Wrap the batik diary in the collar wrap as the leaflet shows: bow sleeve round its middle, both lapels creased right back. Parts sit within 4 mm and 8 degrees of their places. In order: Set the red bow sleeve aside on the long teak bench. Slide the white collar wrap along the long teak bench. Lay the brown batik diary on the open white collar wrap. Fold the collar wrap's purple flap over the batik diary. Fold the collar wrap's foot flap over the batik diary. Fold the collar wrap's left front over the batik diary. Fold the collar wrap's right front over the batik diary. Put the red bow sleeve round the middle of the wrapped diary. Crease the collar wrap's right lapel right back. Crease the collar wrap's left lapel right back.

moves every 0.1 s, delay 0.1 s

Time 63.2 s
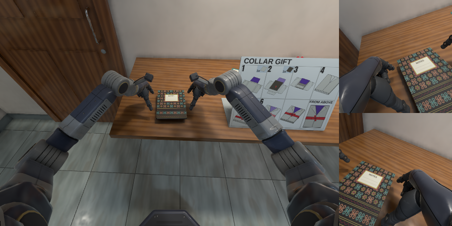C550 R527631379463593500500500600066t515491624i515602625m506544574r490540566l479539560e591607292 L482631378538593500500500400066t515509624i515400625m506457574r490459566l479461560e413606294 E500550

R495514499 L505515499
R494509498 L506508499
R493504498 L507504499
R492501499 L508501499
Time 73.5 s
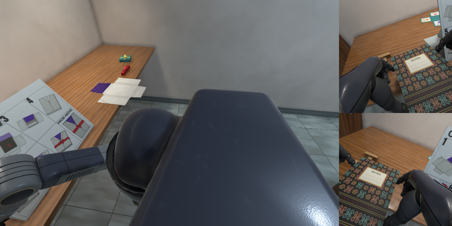C541 R402615265495593464401500512063t512492623i515596626m506544574r490540566l479539560e466617331 L398616227503593536600500492064t513509623i515404626m506457574r490459566l479461560e442615146 E416542

B499496499
B500495499
B500494500
Lt507496501 B499492500
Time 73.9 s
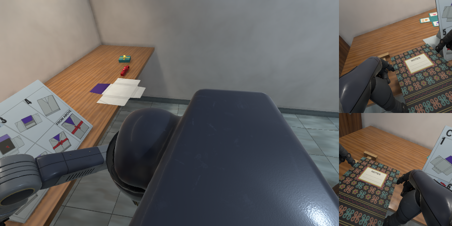C541 R402615265495593464401500512063t512492623i515596626m506544574r490540566l479539560e466617330 L398616227503593536600500492064t513509623i515404626m506457574r490459566l479461560e442615145 E416542

B499491499
B500491499
B500491499
B499490500
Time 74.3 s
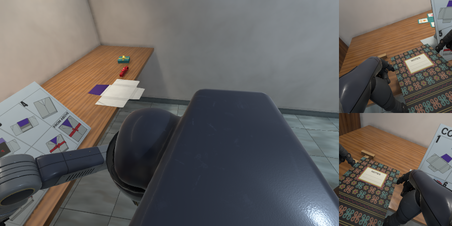C541 R402615265495593464401500512063t512492623i515596626m506544574r490540566l479539560e466617330 L398616227503593536600500492064t513509623i515404626m506457574r490459566l479461560e442615145 E416542

B499490500
B499490499
Rt508504501 B499491499
Lt507496501 B499492500
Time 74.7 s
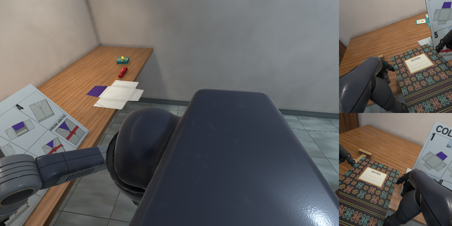C541 R402615265495593464401500512063t512492623i515596626m506544574r490540566l479539560e466617330 L398616227503593536600500492064t513509623i515404626m506457574r490459566l479461560e442615145 E416542

Ri507491502 B500493500
B500494499
Li507507502 B500495499
B500496500
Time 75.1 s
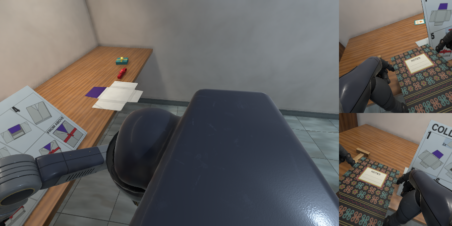C541 R402615265495593464401500513062t512492623i515596626m506544574r490540566l479539560e466617330 L398616227503593536600500492063t513508623i515404627m506457574r490459566l479461560e442615145 E416542

hold
hold
Li507506502 B499499500
Li507505501 B499497500
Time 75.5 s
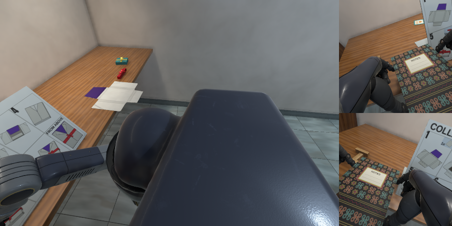C541 R402615265495593464401500513062t512492623i515596626m506544574r490540566l479539560e467617331 L398616227503593537600500492063t513508623i515404627m506457574r490459566l479461560e442615146 E416542

Rt508503501 B500495499
Li507503501 B500493499
Li507500500 B499492499
Li508498500 B499491500
